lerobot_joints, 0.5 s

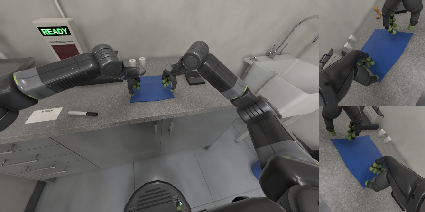R joints 74 39 -49 102 60 -86 26, 553 -162 68, 0 0 -100, 91 40 0, 36, tips 15 22 125, 21 73 125, 4 72 125, -12 73 122, -27 75 109. L joints 100 26 -86 94 69 -69 46, 558 15 67, 0 1 -100, -90 44 0, 37, tips 15 -21 124, 21 -72 125, 4 -73 125, -12 -73 122, -28 -75 109. Torso joints 238. Camera 120 -17 414, 66 -15 -74, -20 -98 2
{"right_j1.pos": 74.0, "right_j2.pos": 39.3, "right_j3.pos": -49.0, "right_j4.pos": 101.9, "right_j5.pos": 60.1, "right_j6.pos": -86.1, "right_j7.pos": 25.5, "right_grip.pos": 37, "right_thumb_x.pos": 15.3, "right_thumb_y.pos": 21.7, "right_thumb_z.pos": 124.5, "right_index_x.pos": 21.0, "right_index_y.pos": 72.7, "right_index_z.pos": 125.3, "right_middle_x.pos": 4.1, "right_middle_y.pos": 72.1, "right_middle_z.pos": 125.2, "right_ring_x.pos": -12.4, "right_ring_y.pos": 73.0, "right_ring_z.pos": 121.7, "right_little_x.pos": -27.2, "right_little_y.pos": 75.1, "right_little_z.pos": 109.1, "left_j1.pos": 100.0, "left_j2.pos": 25.6, "left_j3.pos": -86.0, "left_j4.pos": 93.8, "left_j5.pos": 68.7, "left_j6.pos": -68.9, "left_j7.pos": 45.7, "left_grip.pos": 38, "left_thumb_x.pos": 14.7, "left_thumb_y.pos": -20.9, "left_thumb_z.pos": 124.1, "left_index_x.pos": 21.0, "left_index_y.pos": -72.4, "left_index_z.pos": 125.3, "left_middle_x.pos": 4.1, "left_middle_y.pos": -72.9, "left_middle_z.pos": 125.1, "left_ring_x.pos": -12.4, "left_ring_y.pos": -72.9, "left_ring_z.pos": 121.6, "left_little_x.pos": -27.6, "left_little_y.pos": -75.0, "left_little_z.pos": 109.3, "t1.pos": 237.9}

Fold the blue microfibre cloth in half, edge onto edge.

{"right_j1.pos": 69.5, "right_j2.pos": 39.8, "right_j3.pos": -50.2, "right_j4.pos": 102.1, "right_j5.pos": 57.1, "right_j6.pos": -81.9, "right_j7.pos": 25.2, "right_grip.pos": 37, "right_thumb_x.pos": 15.4, "right_thumb_y.pos": 21.4, "right_thumb_z.pos": 124.6, "right_index_x.pos": 20.9, "right_index_y.pos": 72.9, "right_index_z.pos": 125.9, "right_middle_x.pos": 4.1, "right_middle_y.pos": 72.7, "right_middle_z.pos": 125.2, "right_ring_x.pos": -12.5, "right_ring_y.pos": 73.0, "right_ring_z.pos": 121.8, "right_little_x.pos": -27.1, "right_little_y.pos": 74.9, "right_little_z.pos": 109.1, "left_j1.pos": 96.1, "left_j2.pos": 26.3, "left_j3.pos": -87.4, "left_j4.pos": 94.2, "left_j5.pos": 64.7, "left_j6.pos": -66.0, "left_j7.pos": 46.5, "left_grip.pos": 38, "left_thumb_x.pos": 14.5, "left_thumb_y.pos": -20.7, "left_thumb_z.pos": 124.1, "left_index_x.pos": 20.9, "left_index_y.pos": -71.6, "left_index_z.pos": 125.5, "left_middle_x.pos": 4.1, "left_middle_y.pos": -72.2, "left_middle_z.pos": 125.4, "left_ring_x.pos": -12.5, "left_ring_y.pos": -72.8, "left_ring_z.pos": 121.7, "left_little_x.pos": -27.7, "left_little_y.pos": -75.2, "left_little_z.pos": 109.5, "t1.pos": 237.8}
